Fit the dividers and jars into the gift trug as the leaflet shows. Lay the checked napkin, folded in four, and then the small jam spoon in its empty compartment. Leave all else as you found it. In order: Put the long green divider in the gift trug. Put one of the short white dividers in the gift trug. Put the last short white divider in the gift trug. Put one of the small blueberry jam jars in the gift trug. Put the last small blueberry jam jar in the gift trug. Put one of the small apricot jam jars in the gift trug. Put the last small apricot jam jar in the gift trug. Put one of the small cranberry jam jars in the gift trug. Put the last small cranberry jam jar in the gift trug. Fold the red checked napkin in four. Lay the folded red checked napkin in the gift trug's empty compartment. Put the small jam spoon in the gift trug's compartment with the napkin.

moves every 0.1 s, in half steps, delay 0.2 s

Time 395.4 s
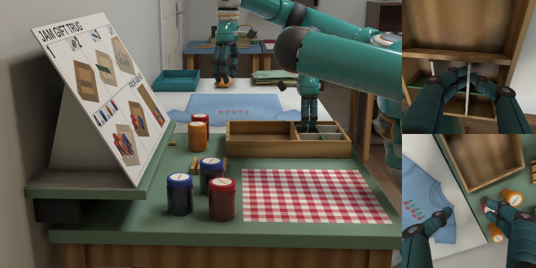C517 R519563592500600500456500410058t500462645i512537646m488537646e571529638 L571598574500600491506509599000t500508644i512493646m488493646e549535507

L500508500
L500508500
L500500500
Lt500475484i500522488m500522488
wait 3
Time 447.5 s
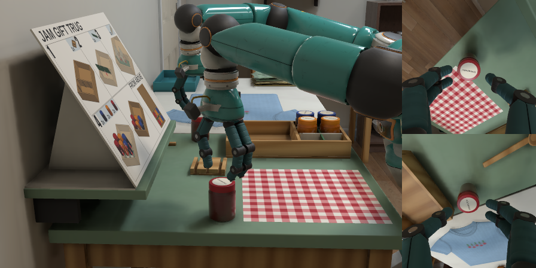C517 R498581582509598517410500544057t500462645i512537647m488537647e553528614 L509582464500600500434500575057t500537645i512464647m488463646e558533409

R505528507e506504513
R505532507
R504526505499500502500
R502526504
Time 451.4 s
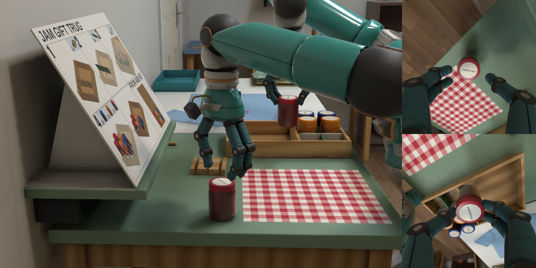C517 R557571550506598519410497544039t500472644i512529646m488528646e560510612 L509582464500600499434501575057t500537645i512464647m488463646e558533409

R543512509
R523506504
hold
hold
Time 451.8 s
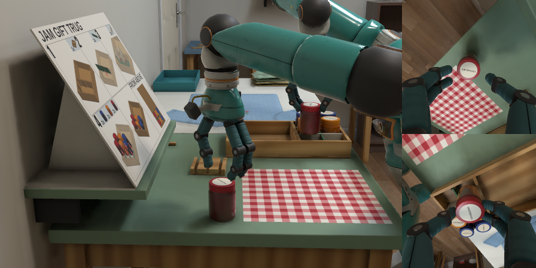C517 R569576552507598518410498544039t500472644i512529646m488528646e561510615 L509582464500600499434501575057t500537645i512464647m488463646e558533409

hold
R500502500
R500506500498500499500
R500510500
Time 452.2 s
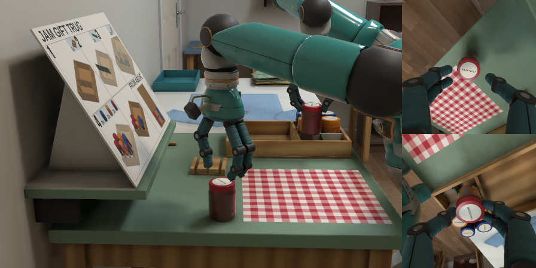C517 R569576552507598518410498544039t500472644i512529646m488528646e561510615 L509582464500600499434501575057t500537645i512464647m488463646e558533409

R500510500
R500510500
R500510500
R500510500
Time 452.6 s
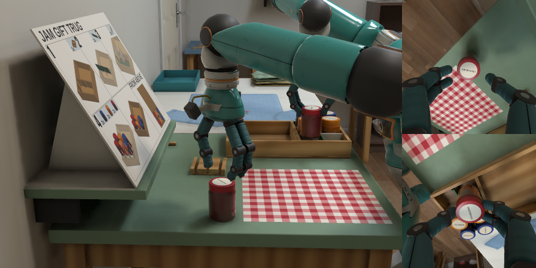C517 R569578552507598517410499544039t500472644i512529646m488528646e561512615 L509582464500600499434501575057t500537645i512464647m488463646e558533409

R500510500
R500510500
R500510500
R501512498
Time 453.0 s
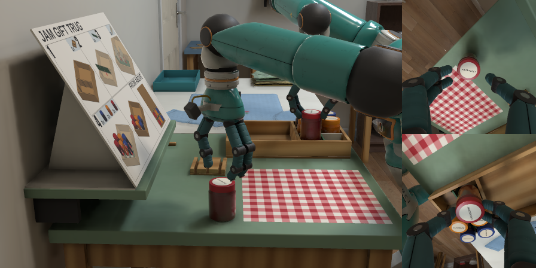C517 R569581552507598517410499544039t500472644i512529646m488528646e560513615 L509582464500600499434501575057t500537645i512464647m488463646e558533409

R501512498
R500510500
R500510500
R500510500
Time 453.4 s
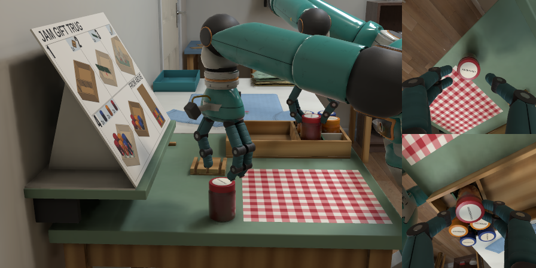C517 R569583552507598518410499544039t500472644i512529646m488528646e559514614 L509582464500600499434501575057t500537645i512464647m488463646e558533409

R500510500
R500510500
R500510500
R500510500
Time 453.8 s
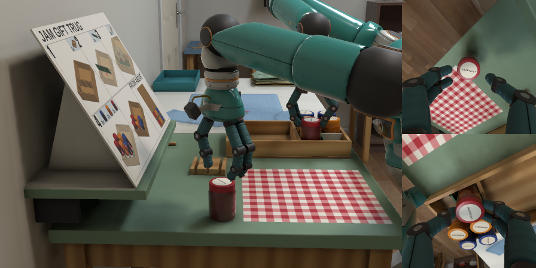C517 R569586552507598517410499544039t500472644i512529646m488528646e558516614 L509582464500600499434501575057t500537645i512464647m488463646e558533409

R500510500
R500510500
R500510500
R500508500
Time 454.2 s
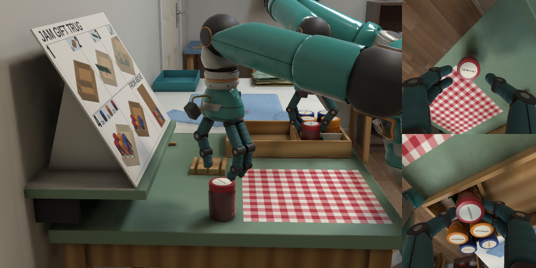C517 R569588552507598518410499544039t500472644i512529646m488528646e557517614 L509582464500600499434501575057t500537645i512464647m488463646e558533409

R500498500
hold
hold
hold
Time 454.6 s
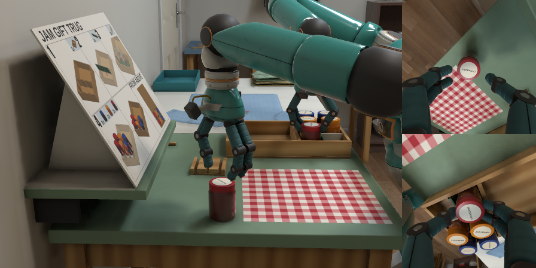C517 R569588552507598518410499544039t500472644i512529646m488528646e557517614 L509582464500600499434501575057t500537645i512464647m488463646e558533409

hold
hold
Rt500525492i500478494m500479494 L503514499
R500502500t500511497i500491498m500491498 L507528500
Rt500499500i500501500m500501500 L505532499
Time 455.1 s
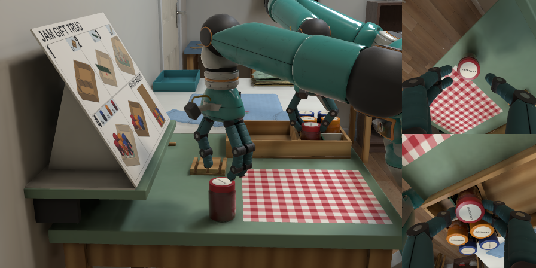C517 R569588552507598518410499544039t500472644i512529646m488528646e557517614 L509582464500600499434500575057t500537645i512464647m488463646e558533409

Rt500499500i500502500m500502500 L503528499502500501500
Rt500498500i500503500m500503500 L500526500
Rt500497500i500504500m500503500 L500524500
R500500500i500503500m500503500
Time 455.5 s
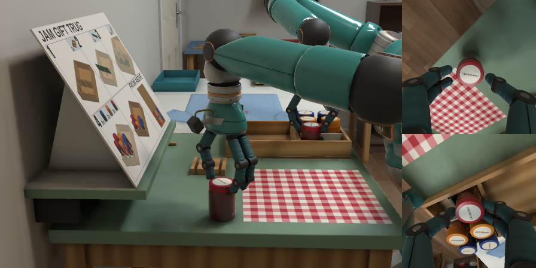C517 R569588552507598517410499544044t500470645i512531646m488530646e557517614 L510589464500600500434500575057t500537645i512464647m488463646e559535408

Ri500501500 L500504500
Rt500498500i500501500m500502500 L500500500
Lt500492500i500508500m500508500
Rt500498500 Lt500488500i500512500m500512500
Rt500498501 Lt500499500i500501500m500501500
